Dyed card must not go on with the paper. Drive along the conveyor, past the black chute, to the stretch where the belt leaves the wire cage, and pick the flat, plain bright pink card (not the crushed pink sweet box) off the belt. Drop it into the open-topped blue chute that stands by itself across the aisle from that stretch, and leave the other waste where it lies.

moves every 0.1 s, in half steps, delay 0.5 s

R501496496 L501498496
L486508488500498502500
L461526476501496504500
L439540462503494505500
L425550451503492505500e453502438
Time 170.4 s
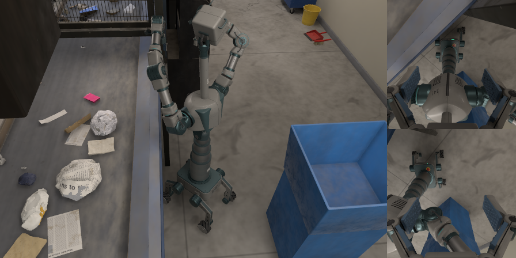C547 R519776716500600500562500579096e586760697 L453768664500600500562500579096e455753594

L421554449501490506500
L423554451501490508500
L424554453503490509500
L424556453503490509500e444526448
L422556453503490507500
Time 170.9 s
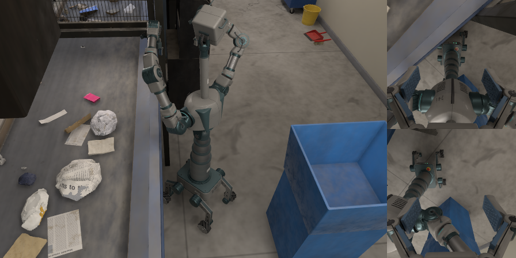C547 R519776716500600500562500579096e586760697 L443775660497600501559501581096e449752587

L421556453503490507500
L421554453501490508500e448540457
L420552455503490509500
L418554454503492509500
L419556450503492509500e458546459
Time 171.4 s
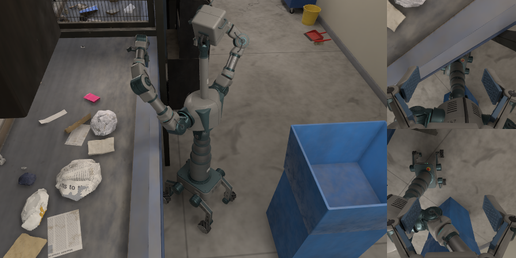C547 R519775716500600500562500579096e586760697 L422791647490599502551503586096e436756570

L419554450503490507500
L419552450503490507500
L419554450503490509500
L419558450503490509500
L419558452503492509500e469558467
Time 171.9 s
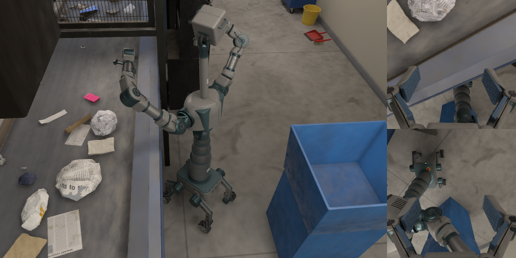C547 R519776716500600500562500579096e587760697 L400807636483599503543504590096e423766557

L420558457505492509500
L422558455505490507500
L424556453505490509500
L425556451505490509500
L422554453505492509500e483550481
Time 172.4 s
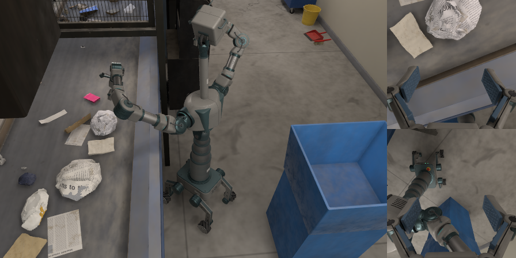C547 R519775716500600500562500579096e587760697 L378822623477597504534504594096e414779546

L420556455503490509500
L422560457505490509500
L427556460505492507500
L435548463505492507500
L444538469503494507500
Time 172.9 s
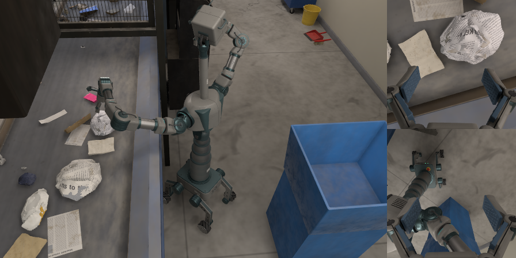C547 R519775716500600500562500579096e586760697 L358837613471596506527502596096e409792537

L457528477
L474516486
L490504496
hold
hold
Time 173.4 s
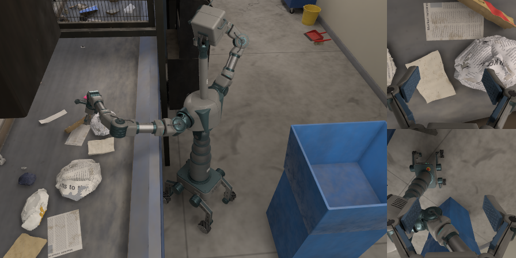C547 R519775716500600500562500579096e586760697 L336854600465593506518500598096e406803534

hold
hold
hold
L504492501
L506490501
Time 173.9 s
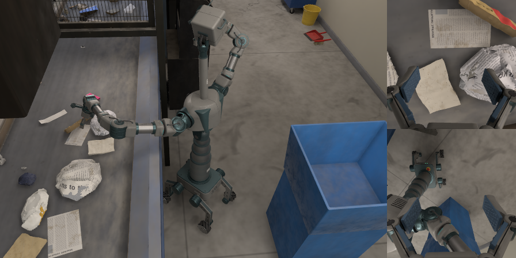C547 R519775716500600500562500579096e586760697 L331858598464593507518500598096e405806535

hold
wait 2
B501500497
B506502487
B514504472
L500500502 B522506456
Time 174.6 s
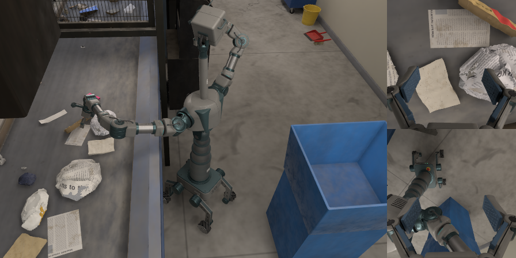C547 R519775716500600500562500579096e586760697 L331857598464593507518500598096e405805535

B527507444
B532508436
B534509431
B535509429
B533508433
B529507441
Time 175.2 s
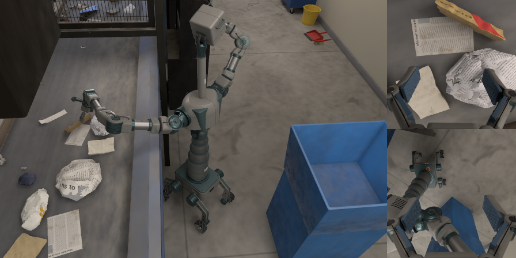C547 R523775718500600500568500574096e588760694 L327857616464593510526500597096e395806547

B523506452
B516504466
B508502482
L505494495502500500500
hold
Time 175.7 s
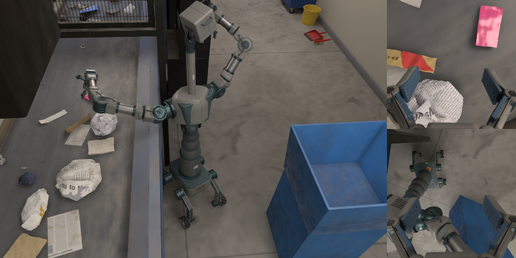C547 R535775724500600500584500555096e593760684 L319858673468593518549500587096e369805590

hold
L500498500
hold
hold
hold
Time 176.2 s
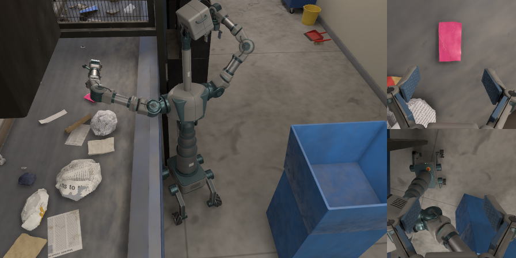C547 R541775725500600500589500545096e595761680 L322858698470593521558500581096e361805609

L489526506497498495500
L475560516493498491500
L466584525492498489500
L463588528492496489500
L468590523492496489500
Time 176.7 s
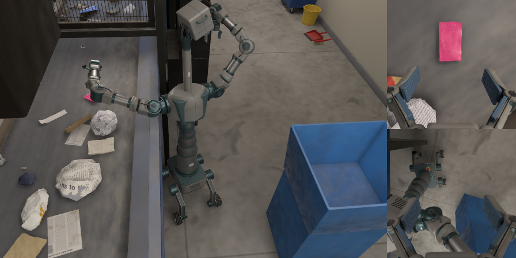C547 R541775725500600500589500545096e594760680 L321858698470593521558500582096e361806609

L477588519495498491500
L484582510499498496500
L491570503
L496554499
L500536498
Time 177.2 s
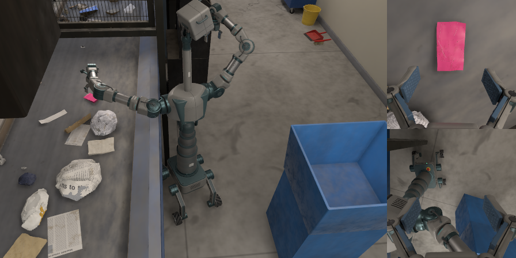C547 R541775725500600500589500545096e594760680 L315871702476596516557500582096e362812623

L502518498
hold
hold
L503494496500500500460
L503496496500500500460
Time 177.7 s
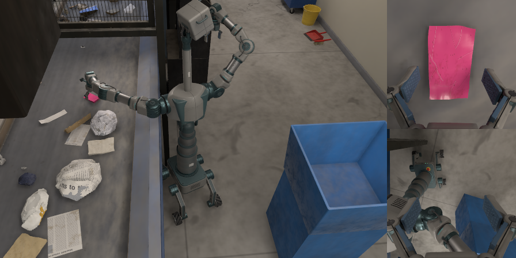C547 R541775725500600500589500545096e595760680 L310895706482598512555500584096e364824634

L502496498500500500460
L502496498500500500460
L502496498500500500460
L502496498500500502490
L502496498500500502490
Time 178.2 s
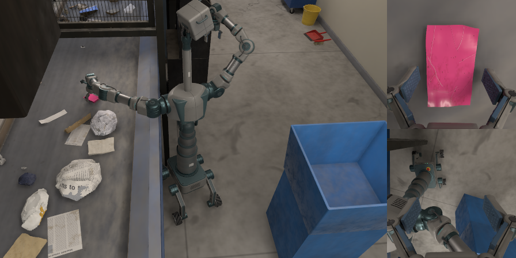C547 R541775725500600500589500545096e595760680 L310898706482598512555500584096e364826634

L502494498500500500490
hold
hold
hold
hold
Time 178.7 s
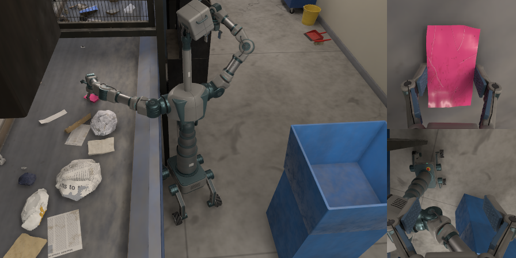C547 R541775725500600500589500545096e595760680 L310898706481597512555500584069e364826634

hold
L504468501
L504436501
L504410499500496500500e504456501
L505398497500492500500
L503392492500490500500
L503392484500488498500
L502394476500488498500
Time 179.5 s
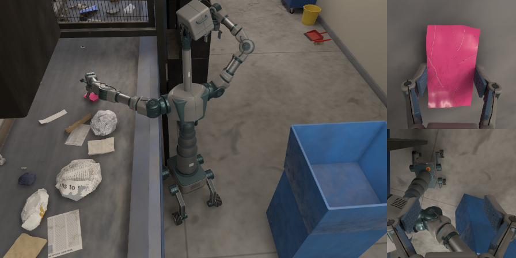C547 R541775725500600500589500545096e595760680 L310894706481597512555500584069e364825634

L504398464498488500500
L500406447498488500500
L495416432500488498500
L491434416500490498500
L491452405498490498500e494482426
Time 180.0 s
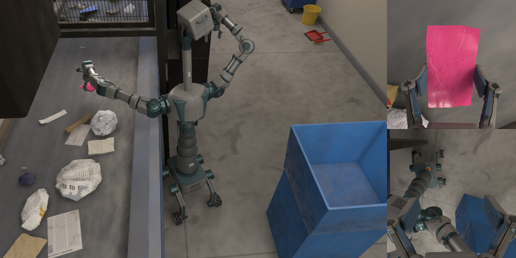C547 R541775725500600500589500545096e595760680 L310870705481597512549499587069e365812631

L492466397498488498500
L493472394498488498500
L491474393498488498500
L490468399500488498500
L493460404500488500500
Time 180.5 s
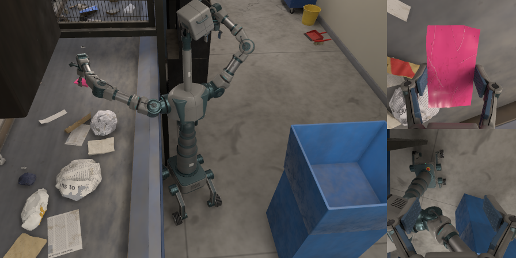C547 R541775725500600500589500545096e595760680 L309846687480598510539499592069e363803617

L497454408498488500500
L497448418498488500500
L497446431498490498500
L497448443498492500500
L499456457498494500500
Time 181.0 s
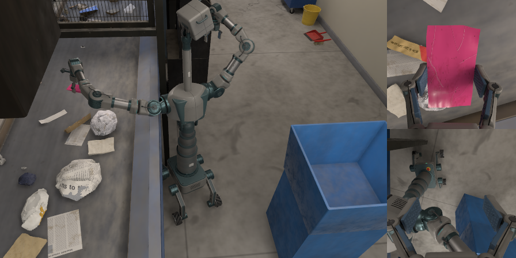C547 R541775725500600500589500545096e595760680 L305838660480598508528498596069e362804594

L500474476498496500500
hold
L502496500
hold
hold
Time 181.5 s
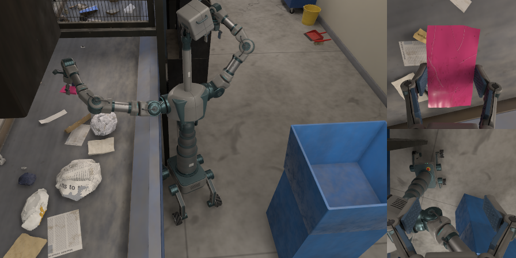C547 R541775725500600500589500545096e595760680 L304825641480598506520497598069e363806584

hold
B500500501
B498499504
B496497509
B494495514
B492494519
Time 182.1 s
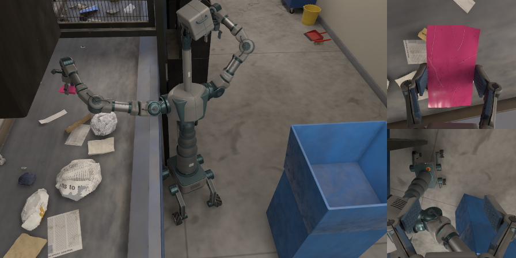C547 R541775725500600500589500545096e595760680 L304823639481598505518498598069e363805584

B490493525
B488491530
B486489534
B484488539
B483487543
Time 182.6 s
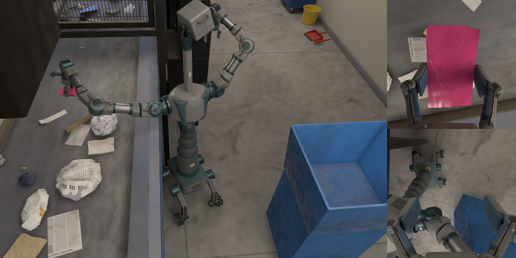C547 R539775725500600500588500548096e595760681 L305823632481598505515498599069e366805580

B481486547
B479484552
B478482556
B477481560
B475480564
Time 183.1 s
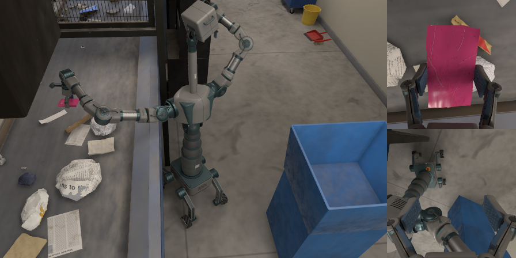C547 R534775726500600500581500559096e595760689 L313823603480598502503498600069e379805561

B473479567
B472478570
B472477573
B471476575
L504496503498500500500 B469475578
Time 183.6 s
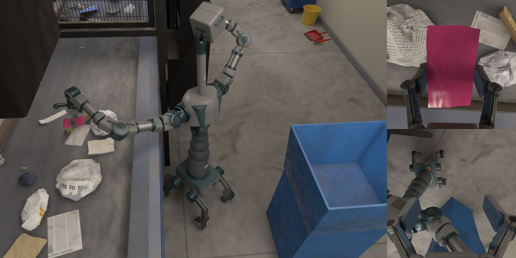C547 R526775725500600500567500574096e593760701 L334823560480598498482498598069e406805532

B468474581
B468473582
B468473584
B467473585
B466472586
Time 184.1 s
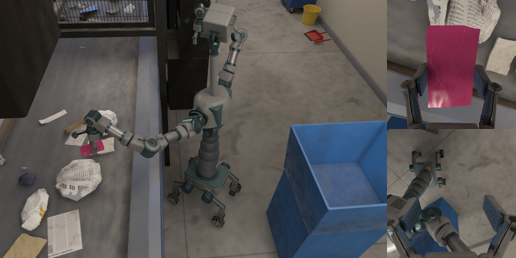C547 R515775721500600500545500589096e586760715 L375823511481598493456498590069e451805504

B466472587
B466472588
B466472588
B466471588
B467471587
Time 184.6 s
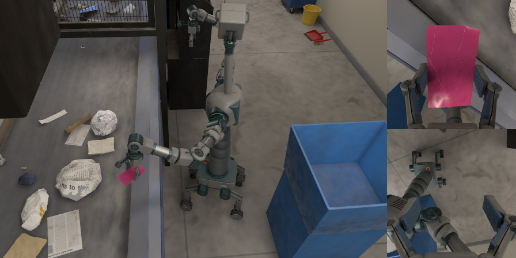C547 R504775713500600500515500599096e574760730 L436823470484598487431498572069e510805487

B467472586
B467473585
B467473584
B468474582
B469474580
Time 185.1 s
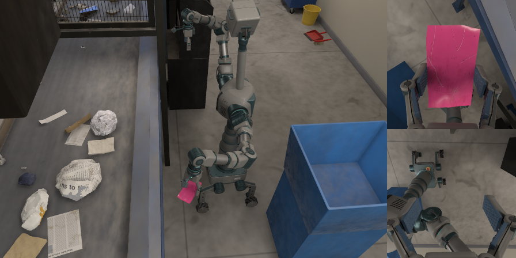C547 R497775703500600500485500599096e557760740 L504823451489598483413498549069e575805490

B470475579
B470476577
B471477573
B472477570
B474478568
